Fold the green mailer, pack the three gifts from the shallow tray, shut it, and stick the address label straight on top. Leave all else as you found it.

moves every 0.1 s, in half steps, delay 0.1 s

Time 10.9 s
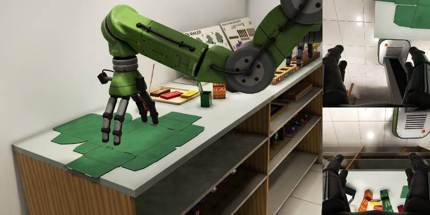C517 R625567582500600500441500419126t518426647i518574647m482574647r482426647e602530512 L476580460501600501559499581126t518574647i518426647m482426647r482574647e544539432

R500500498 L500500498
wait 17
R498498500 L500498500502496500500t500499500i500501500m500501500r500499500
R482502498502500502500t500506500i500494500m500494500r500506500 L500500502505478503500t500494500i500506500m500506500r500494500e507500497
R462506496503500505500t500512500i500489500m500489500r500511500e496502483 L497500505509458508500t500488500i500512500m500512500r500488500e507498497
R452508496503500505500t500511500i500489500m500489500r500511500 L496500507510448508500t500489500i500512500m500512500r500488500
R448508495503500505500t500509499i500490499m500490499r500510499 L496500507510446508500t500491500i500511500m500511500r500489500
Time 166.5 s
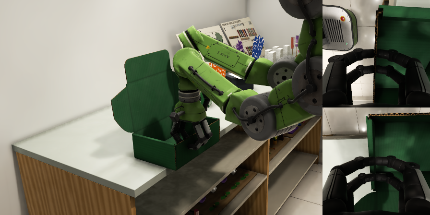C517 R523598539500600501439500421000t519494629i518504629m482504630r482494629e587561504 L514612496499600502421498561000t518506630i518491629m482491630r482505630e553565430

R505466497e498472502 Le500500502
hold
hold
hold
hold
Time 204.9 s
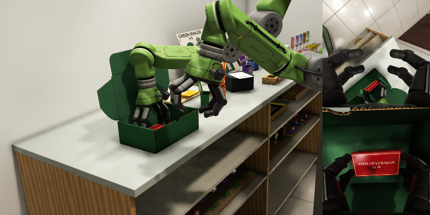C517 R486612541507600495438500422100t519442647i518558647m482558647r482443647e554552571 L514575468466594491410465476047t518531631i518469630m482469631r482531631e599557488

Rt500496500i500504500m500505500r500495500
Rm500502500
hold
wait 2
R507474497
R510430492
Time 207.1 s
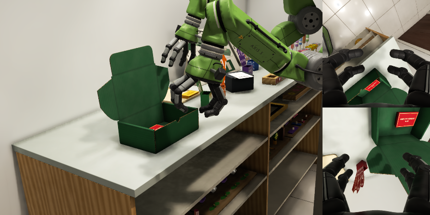C517 R510563592458591496446472421108t519438647i518561647m482562647r482438647e594555592 L514575468466594491410465476047t518531631i518469630m482469631r482531631e599557488

R473466598515502495500
R480478604513502488500
R495498611510502484500
R511520613506500483500
R524536607502500480500
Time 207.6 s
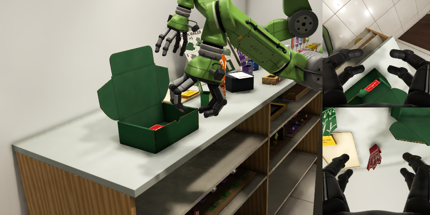C517 R506559619467594505443484419108t519438647i518561647m482562647r482438647e585546599 L514575468466594491410465476047t518531631i518469630m482469631r482531631e599557488

R532544601498500479500
R534542599498500479500
R532542599498500479500
R532544597499500477500
R534552591498500479500
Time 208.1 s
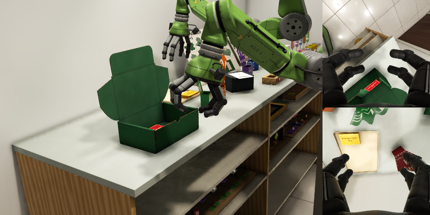C517 R514570646485599503442493419108t519438647i518561647m482562647r482438647e582542609 L514575468466594491410465476047t518531631i518469630m482469631r482531631e599557488

R538560582498500479500
R538572561499502484500
R536586532500502490500
R529594508
R521592496500500498500e517546487
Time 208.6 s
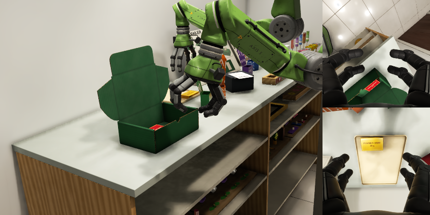C517 R523589661499600500441499419108t519438647i518561647m482562647r482438647e582548614 L514575468466594491410465476047t518531631i518469630m482469631r482531631e599557488

R511570494
R505534497
R502506498
hold
hold
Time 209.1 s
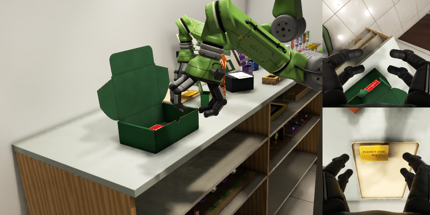C517 R525601661500600500441500419108t519438647i518561647m482562647r482438647e583552613 L514575468466594491410465476047t518531631i518469630m482469631r482531631e599557488

R503522497t500504500i500497500m500497500r500504500
R503548497500502500500t500505500i500494501m500494501r500507501
R503558495t500502500i500499500m500499500r500501500
R503552495t500502500i500497500m500496500r500504500
R501540494t500509501i500486501m500486501r500514501
